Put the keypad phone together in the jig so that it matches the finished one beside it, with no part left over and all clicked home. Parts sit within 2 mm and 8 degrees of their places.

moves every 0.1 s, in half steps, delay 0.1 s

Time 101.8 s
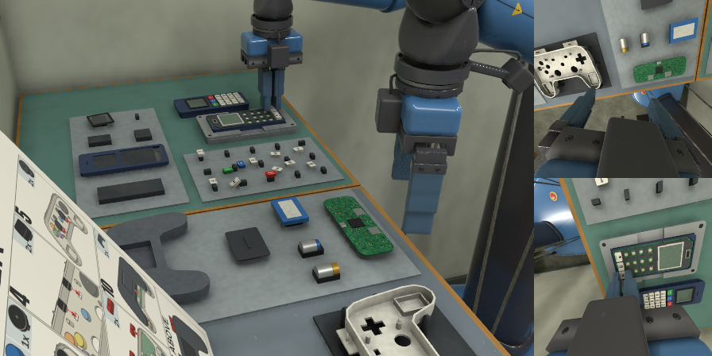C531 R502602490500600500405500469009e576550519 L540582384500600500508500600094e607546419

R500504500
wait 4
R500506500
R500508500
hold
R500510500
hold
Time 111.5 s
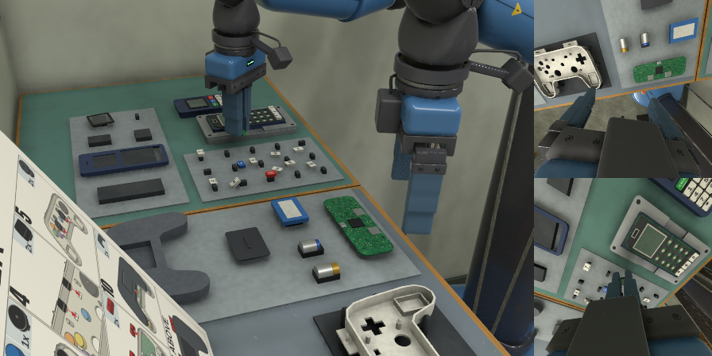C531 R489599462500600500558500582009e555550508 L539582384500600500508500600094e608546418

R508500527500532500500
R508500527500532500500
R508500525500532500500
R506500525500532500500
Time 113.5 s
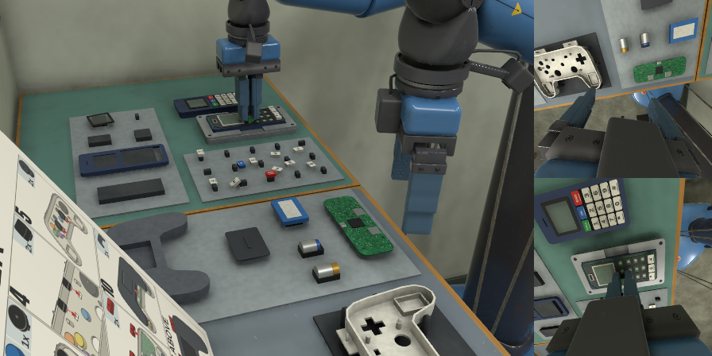C531 R493602479500600500595500531009e564551514 L539582384500600500508500600094e607546419

hold
R500502500
hold
hold
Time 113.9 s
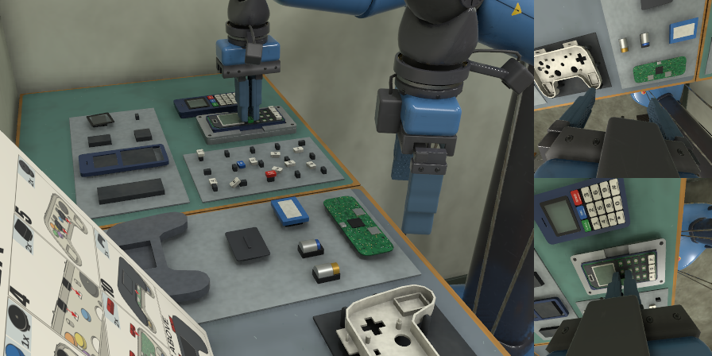C531 R493602479500600500595500531009e564551514 L539582384500600500508500600094e608546418

hold
R500502502
hold
R500502500
R500500500
hold
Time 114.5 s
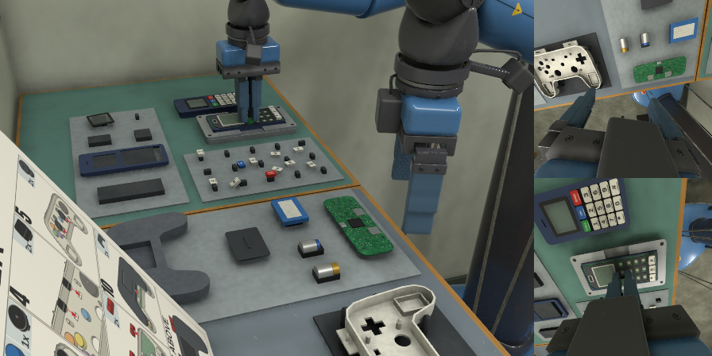C531 R493602479500600500595500531009e564551514 L539582384500600500508500600094e608546418

hold
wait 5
R500502500
hold
hold
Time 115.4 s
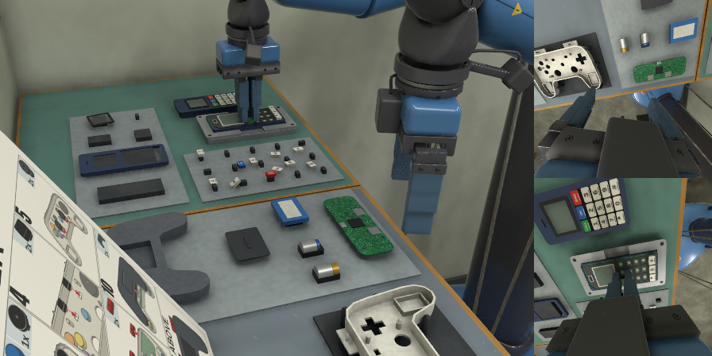C531 R493602479500600500595500531009e564551514 L539582384500600500508500600094e607546419

hold
R500504500
hold
hold
hold
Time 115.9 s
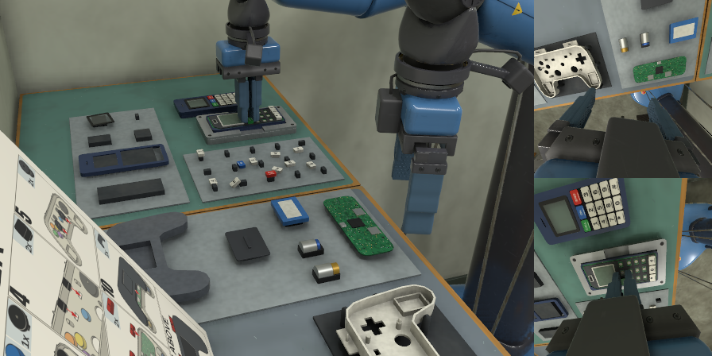C531 R493602479500600500595500531009e564551514 L540582384500600500508500600094e607546419

hold
hold
R500506502
hold
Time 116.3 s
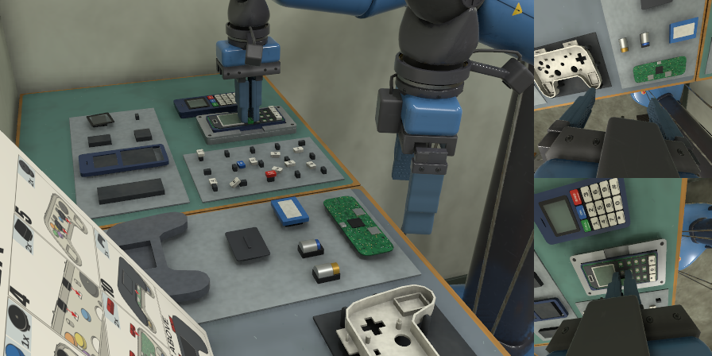C531 R493602479500600500595500531009e564551514 L540582384500600500508500600094e607546419

R500500500
hold
hold
hold
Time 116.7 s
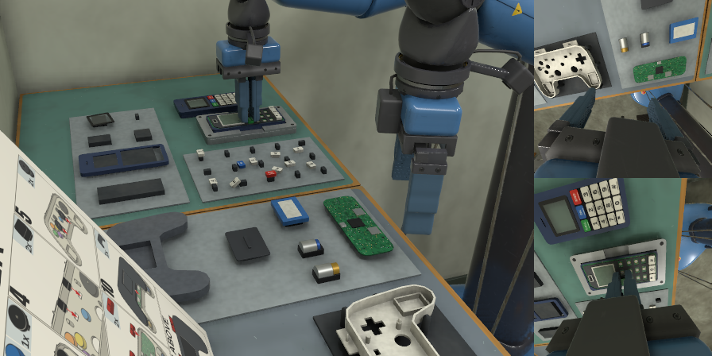C531 R493602479501600500595500531009e564551514 L539582384500600500508500600094e607546419

hold
hold
R500500500500500500505
hold
hold
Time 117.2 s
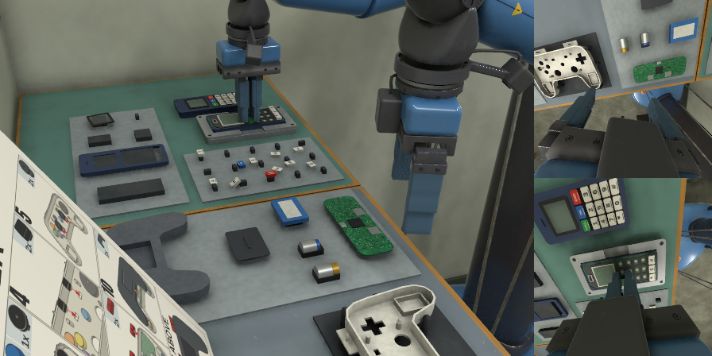C531 R493602479501600500595500531014e564551514 L539582384500600500508500600094e607546419

hold
hold
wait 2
R500490498
R498480492500500500506
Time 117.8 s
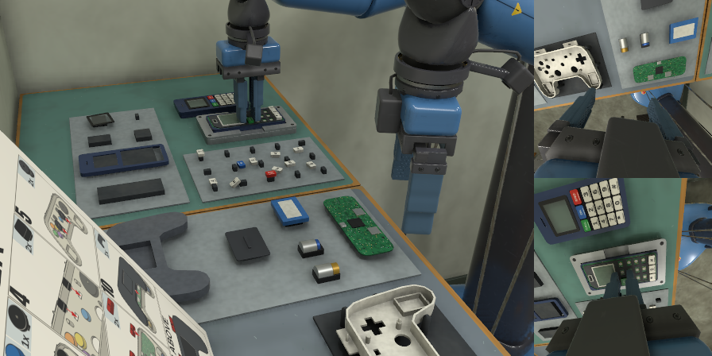C531 R493602478501600500595499531014e564551514 L539582384500600500508500600094e607546418

R494480473500498500500
R486490448500496500500
R483498434500494500500
R483500434500494500505
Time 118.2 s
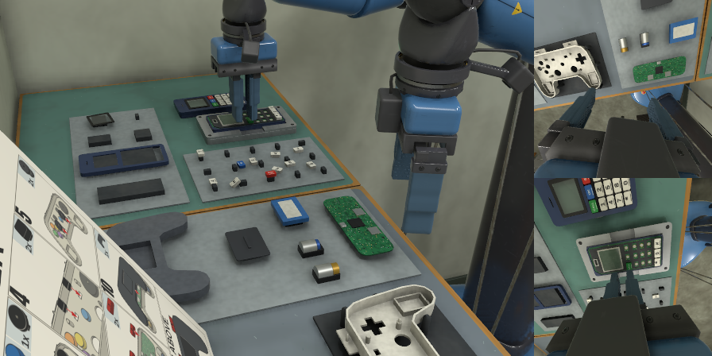C531 R491599469500600500594500534014e558551510 L539582384500600500508500600094e607546419

R483500434498496500505
R485500434498496500497
R486502437500496500500
R485508442500496500500
